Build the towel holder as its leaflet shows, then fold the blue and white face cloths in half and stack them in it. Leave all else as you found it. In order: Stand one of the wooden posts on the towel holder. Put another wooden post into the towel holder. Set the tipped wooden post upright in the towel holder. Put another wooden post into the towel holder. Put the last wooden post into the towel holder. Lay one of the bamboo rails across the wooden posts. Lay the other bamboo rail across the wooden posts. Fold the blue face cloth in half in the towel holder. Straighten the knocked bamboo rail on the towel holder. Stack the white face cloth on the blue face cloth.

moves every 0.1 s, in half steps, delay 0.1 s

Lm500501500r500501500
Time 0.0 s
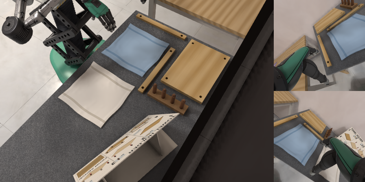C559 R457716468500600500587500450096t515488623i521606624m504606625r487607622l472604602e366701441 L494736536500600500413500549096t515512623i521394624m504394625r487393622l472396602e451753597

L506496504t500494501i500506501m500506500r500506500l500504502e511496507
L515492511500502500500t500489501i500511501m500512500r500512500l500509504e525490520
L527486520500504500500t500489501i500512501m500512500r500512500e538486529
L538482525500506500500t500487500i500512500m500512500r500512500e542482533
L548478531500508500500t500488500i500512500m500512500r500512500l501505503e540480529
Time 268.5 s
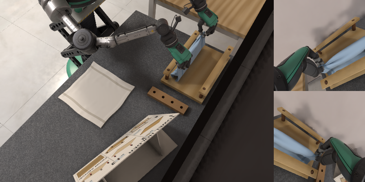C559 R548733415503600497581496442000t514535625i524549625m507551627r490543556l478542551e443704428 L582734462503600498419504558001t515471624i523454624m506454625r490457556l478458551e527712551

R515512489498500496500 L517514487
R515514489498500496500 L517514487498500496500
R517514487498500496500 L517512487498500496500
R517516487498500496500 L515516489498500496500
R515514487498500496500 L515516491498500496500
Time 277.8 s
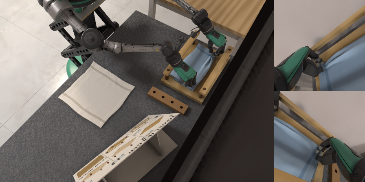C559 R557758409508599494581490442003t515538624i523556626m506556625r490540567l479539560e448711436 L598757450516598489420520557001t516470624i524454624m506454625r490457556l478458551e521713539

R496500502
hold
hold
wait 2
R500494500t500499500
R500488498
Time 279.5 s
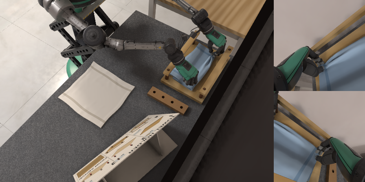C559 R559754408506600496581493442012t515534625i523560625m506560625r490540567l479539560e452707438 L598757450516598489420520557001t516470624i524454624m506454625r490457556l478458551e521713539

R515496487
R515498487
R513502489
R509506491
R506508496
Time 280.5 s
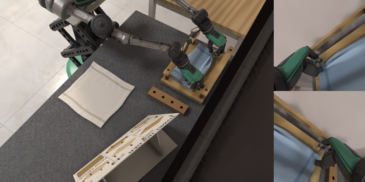C559 R563756404506600496581493442035t515522625i523572626m506572625r490540567l479539560e459702447 L598757450516598489420520557001t516470624i524454624m506454625r490457556l478458551e521713539

R500510500
R500512502
R500510500
R500510500
R500506500
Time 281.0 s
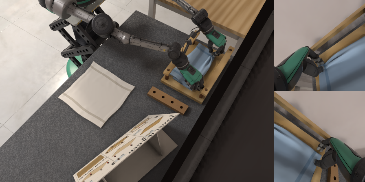C559 R563758404506600496581492442035t515522625i523572626m506572625r490540567l479539560e460702448 L598757450516598489420520557001t516470624i524454624m506454625r490457556l478458551e521713539

hold
R500502500
hold
hold
hold
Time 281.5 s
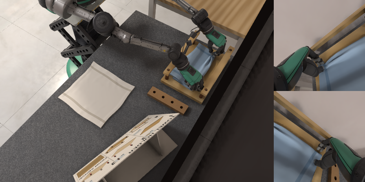C559 R563758404506600496581493442035t515522625i523572626m506572625r490540567l479539560e461701449 L598757450516598489420520557001t516470624i524454624m506454625r490457556l478458551e521713539

Rt500507500i500495500m500495500
hold
Ri500495500m500495500
Rt500506500i500494500m500495500
Rt500505500i500494500m500495500
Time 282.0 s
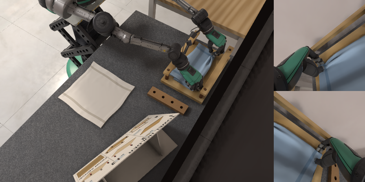C559 R563758404506600496581493442023t515528625i523566626m506566625r490540567l479539560e461701449 L598757450516598489420520557001t516470624i524454624m506454625r490457556l478458551e521713539

Rt500505500i500494500m500495500
Rt500506500i500494500m500495500
Rt500506500i500494500m500495500
Rt500507500i500494500m500495500
Rt500508499i500494500m500495500
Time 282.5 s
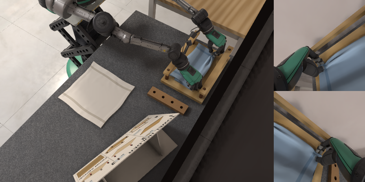C559 R563758404506600496581493442009t515534625i524557626m506559625r490540567l479539560e461701449 L598757450516598489420520557001t516470624i524454624m506454625r490457556l478458551e521713539

Rt500508499i500493500m500495500
Rt501510499i500492499m500494500
Rt501507499i500491498m500494499
Rt501504499i499493498m500493499
Ri499496498m500492498
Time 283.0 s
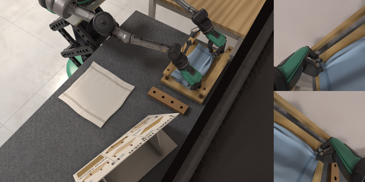C559 R563758404506600496581493442001t514537626i526551626m507554627r490540567l479539560e461701449 L598757450516598489420520557001t516470624i524454624m506454625r490457556l478458551e521713539

Rt501506498i498496498m500494498
Rt501512497i498494498m499496497r500500499l500500499
Rt502517495i498494498m499494496r500500497l501500497
Rt502518494i498493497
Rr500500497
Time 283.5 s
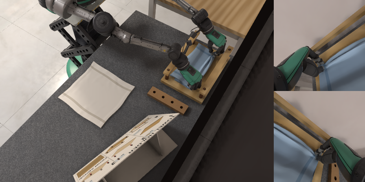C559 R563758404506600496581493442000t514537626i525549625m507553626r490540564l479539557e461701449 L598757450516598489420520557001t516470624i524454624m506454625r490457556l478458551e521713539

Rt502517495r500500497l501500497
Rr500500497
Rr500500497
Rr500500497l500500498
Rl500500498
Rr500501497
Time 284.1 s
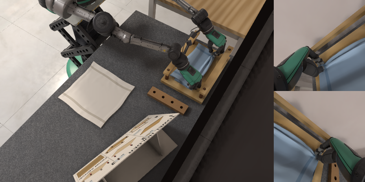C559 R563758404506600496581493442000t514538626i526549625m507554626r491540559l479539553e461701449 L598757450516598489420520557001t516470624i524454624m506454625r490457556l478458551e521713539

Rl500501498
hold
Rr499501499
Rr499501499l500501499
R500498500 L498496500
R498492502500500498500r500501499l500501500 L496492502
R494488502r500502499l500501500e469516458 L494486504502500502500
R492484505498500496500 L492482505502500504500
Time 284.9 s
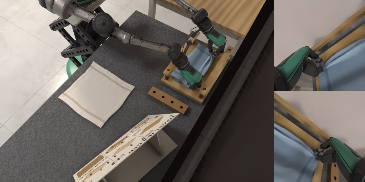C559 R563757405507600495581492442000t514538626i526549625m507554626r490542556l478541551e458703445 L598756451516598489420520557001t516470624i524454624m506454625r490457556l478458551e522714540

R492478505498500496500 L490478505502500504500
R492474507498500496500 L490478507502500504500
R491472509498500496500 L491478509504500504500
R490470507498498496500 L491476509504500504500
R490470507 L489474509502500504500
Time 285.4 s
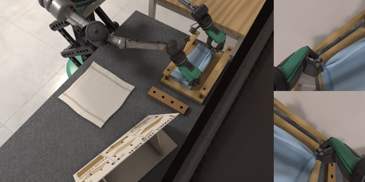C559 R561752406510599493581488442000t514538626i526549625m507554627r490543556l478542551e451705436 L596751452513599492420515557001t516470624i524454624m506454625r490457556l478458551e523713542

R490468507500500498500 L489472509502500504500
R490468507 L491472509502500504500
R492468505 L492468507e509486509
R492468505500500502500 L492468507502500502500
R492468505 L490468507
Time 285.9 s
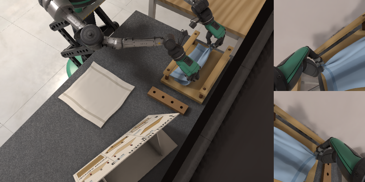C559 R559744407511599493580487442000t514538626i526549625m507554627r490543556l478542551e448704433 L593743454510599493419513558001t516470624i524454624m506454625r490457556l478458551e525711544

R492470505502500502500 L492470507500500502500
R492470505502500502500 L492470507500500502500
R492468505 L492470507502500502500
R492468507502500502500 L490468507502500502500
R492468507 L492468507
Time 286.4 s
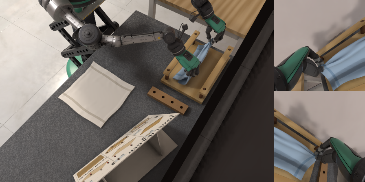C559 R557736409510599493581488442000t514538626i526549625m507554627r490543556l478542551e447701431 L591735456509599494419511558001t516470624i524454624m506454625r490457556l478458551e526709545

R492468507 L492468505
R492468505 L494470504
R494470504 L494472504
R496472504 L494474502
R498474502 L496476502
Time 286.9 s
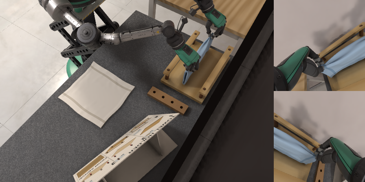C559 R555728410509599494581489442000t514538626i526549625m507554627r490543556l478542551e447699430 L589728457509599494419510558001t516470624i524454624m506454625r490457556l478458551e527707546

R498478502 L496480502
R498482502 L496482502
R498486502 L498486502
R498488502 L498488502
hold
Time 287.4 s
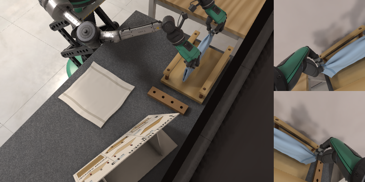C559 R555723410509599494581489442000t514538626i526549625m507554627r490543556l478542551e447697430 L588723457509599494419510558001t516470624i524454624m506454625r490457556l478458551e527705546

R498496500 L500496500
hold
hold
hold
hold
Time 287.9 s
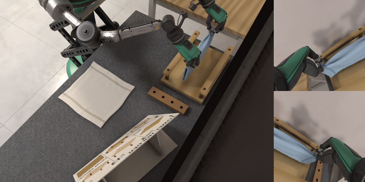C559 R555723410509599494581489442000t514538626i526549625m507554627r490543556l478542551e447697430 L589723457509599494419510558001t516470624i523454624m506454625r490457556l478458551e527705546

hold
hold
hold
hold
hold
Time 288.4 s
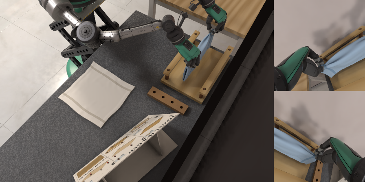C559 R555723410509599494581489442000t514538626i526549625m507554627r490543556l478542551e447697430 L589723457509599494419510558001t516470624i524454624m506454625r490457556l478458551e527705546

hold
hold
hold
hold
hold
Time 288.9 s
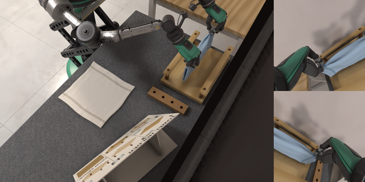C559 R555723410509599494581489442000t514538626i526549625m507554627r490543556l478542551e447697430 L589723457509599494419510558001t516470624i524454624m506454625r490457556l478458551e527705546

hold
hold
hold
hold
hold
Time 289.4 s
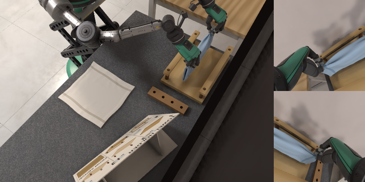C559 R555723410509599494581489442000t514538626i526549625m507554627r490543556l478542551e447697430 L589723457509599494419510558001t516470624i524454624m506454625r490457556l478458551e527705546

hold
hold
hold
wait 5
R496500504 L494500502
R490502507500500502500e491496493 L490502507500500502500
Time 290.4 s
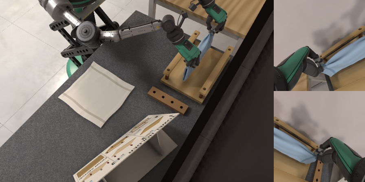C559 R554723411509599494581489442000t514538626i526549625m507554627r490543556l478542551e447697430 L588723458509599494419510558001t516470624i523454624m506454625r490457556l478458551e527705546

R487504509 L487504509502500504500
R485502509502500504500 L485504511
R483506511 L483504511502500502500
R481506509502500504500 L483506513502500504500
R481506511502500504500 L481506513
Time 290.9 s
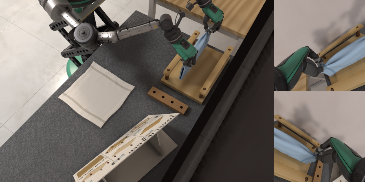C559 R550724413506600495581492442000t514538626i526549625m507554626r490543556l478542551e444698427 L584724460506600496419507558001t516470624i523454624m506454625r490457556l478458551e528708549

R481504513 L481506513502500504500
R481506513502500504500 L481506511502500504500
R481506511504500504500 L481506511504500504500
R485510511 L485510511
R487514509502500502500 L487514509502500502500
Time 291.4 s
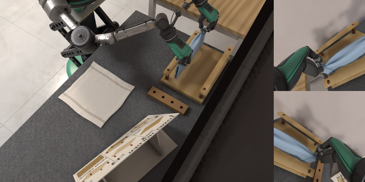C559 R546726416504600498581495442000t514538626i526549625m507554626r490543556l478542551e441700425 L579726463504600498419504558001t516470624i523454624m506454625r490457556l478458551e528710552

R490518507 L490520507
R494520504 L494520502
R502522500 L502520498
R506522496 L506520494
R510518493 L509518491
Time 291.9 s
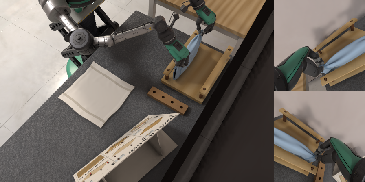C559 R545731417503600498581496442000t514538626i526549625m507554626r490543556l478542551e440702425 L579732464503600499418503558001t516470624i523454624m506454625r490457556l478458551e527713553

R513516491 L513514491
R515512491498498498500 L515510491498500498500
R515510489 L515510491
R515508489498500496500 L515512489498500496500
R515508487 L517510489
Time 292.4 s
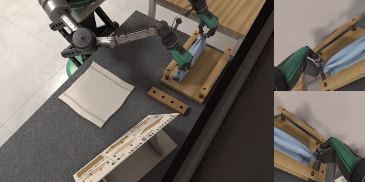C559 R549735414504600497581495442000t514538626i526549625m507554626r490543556l478542551e442703427 L583735461504600498418505558001t516470624i523454624m506454625r490457556l478458551e527713550

R515512487498500496500 L517512489498500496500
R515512489 L517510489498500496500
R515514491498500496500 L513512489498500496500
R513512491496500496500 L511512489
R511516491 L509516491498500496500
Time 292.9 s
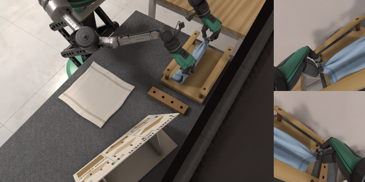C559 R553738411507600495581492442000t514538626i526549625m507554626r490543556l478542551e445704429 L587739458506600496419507558001t516470624i523454624m506454625r490457556l478458551e526712547

R511516491498500496500 L511514491496500496500
R511516491498500496500 L513516491
R513514491498500496500 L513516491498500496500
R514514493498500496500 L513516491
R512516493 L511516491498500496500
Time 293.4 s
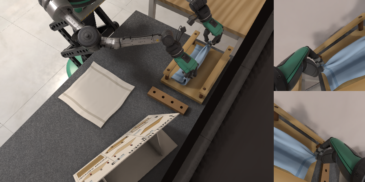C559 R557743409510599494581488443000t514538626i526549625m507554627r490543556l478542551e447705432 L590743455509599494419511558001t516470624i523454624m506454625r490457556l478458551e525713545

R509518491498500496500 L511516491
R509518491 L511518491498500496500
R509518491498500496500 L512518493498500496500
R511518491 L510518495498500496500
R511520491496502496500 L510518493496500496500
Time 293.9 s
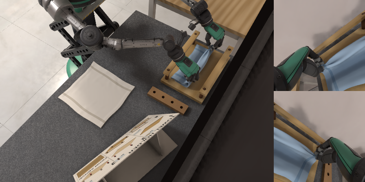C559 R559748406512599492581486443000t514538626i526549625m507554627r490543556l478542551e449706434 L593748453512599493419514558001t516470624i523454624m506454625r490457556l478458551e523713543

R510518493 L510520493
R508518493498500496500 L509520491498500496500
R510518493498500496500 L509518491498500496500
R508520493498500496500 L508518493498500496500
R508518495496500496500 L508518495498500496500
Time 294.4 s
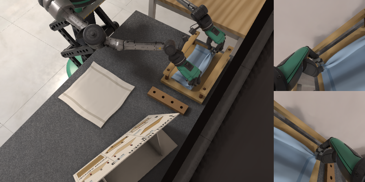C559 R562753405515598490580482443000t514538626i526549625m507554627r490543556l478542551e451707437 L596753451514598490420517557001t516470624i523454624m506454625r490457556l478458551e522713540

R506516496 L506518496498500496500
R506516496498500496500 L506514496498500496500
R506514496 L504512498
R504510496 L504510498498500498500
R504504500
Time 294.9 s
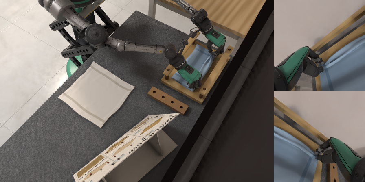C559 R564757403517598488580479443000t514538626i526549625m507554627r490543556l478542551e452708439 L598757450517598489420520557001t516470624i523454624m506454625r490457556l478458551e521714539

hold
R500500500
hold
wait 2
R502498500t502513496i497495499m498494497r500500501 L502500500t500492498i499502499m499502498r500501501
R502498498t502504497i499504500m499501498r500500503l501498502 L504500500t500496499i500494501m500494500r500502503l501502503
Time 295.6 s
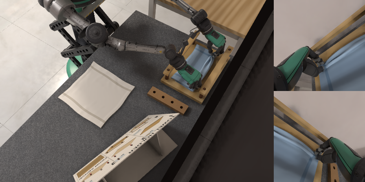C559 R564757403517598488579479443000t514538626i526549625m507554627r490543556l478542551e453708440 L598757450517598488420521557001t516470624i524454624m506453625r490457556l478458551e521714539

R502498498t501494499i499513501m499509499r500496506l500499504 Lt500501500i501485502m500484500r500501505l501502506
R502498498t502490499i500516501m500511499r500496507l500498505 L500498498t499503500i501483501m500482500r500502506l501502507
R502494500498500498500t501488500i500516499m500511500r500498507l500499504 L500492498t499504501i500483500m500484500r500501504l500501505
R500488500498500496500t500493500i499509499m500505500l500500502 L502486498498500496500t499504501i499492499r500500502l500501504
R498486500498500496500i499503499r500500502l501500502 L502480500496500494500t500502501m500490501r500500502l500500502
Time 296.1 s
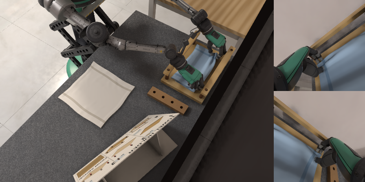C559 R565755403518597487579477443024t515528625i524566626m506566625r490540565l478539557e453708440 L598756450518598488421522557022t515472624i524433625m506437624r490459563l479461558e521714539

R498484500498500496500r500500501 L500480500i500501500m500492501r500500502l500500501e509500517
R496482502498500496500i500499500l500500502e485498479 L496478502498500498500t500499500m500494501r500500502
R492478505498500498500l500500502 L492478505m500502500r500500502
R490472505 L491474509m500504500
R493470509502500502500t500501500 L489472509502500502500r500501501
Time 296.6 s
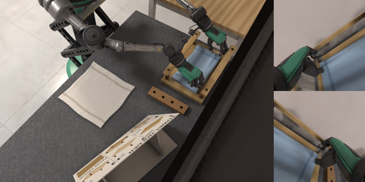C559 R563750403521597485579475444024t515527624i524566625m506566625r490540566l478539559e449708435 L597751451520597486421525556024t515472625i524434625m506432625r490459566l478461560e523715543

R494468506504500506500 L491470509504500506500m500502500
R494468506505500508500 L492470507505500508500m500501500
R494470506505500508500 L492470505505500508500
R494472504504500506500 L492472505504500506500
R494474504504500506500 L492472505504502506500
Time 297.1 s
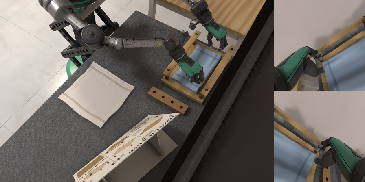C559 R562743405516598489580481443023t515528624i524566625m506566625r490540566l478539559e450704434 L595743452515598489420518557023t515472625i524434625m506434625r490460566l478461560e524712544

R492478505504500506500 L494476504504500506500
R494482504504500506500 L496478504504500506500
R496484502 L494484502
R498490502502498502500 L496490502
hold
